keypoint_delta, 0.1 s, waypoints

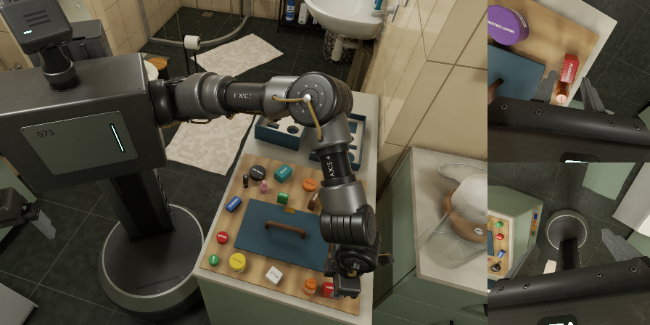R -424 538 262, 0 100 0, -96 0 -28, 110. L 230 785 266, 0 100 0, -11 0 -99, 43. Camera 868, 0 77 64, 100 0 0

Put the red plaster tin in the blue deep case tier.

R499500500500500500500500501 L500502500501500500501500500
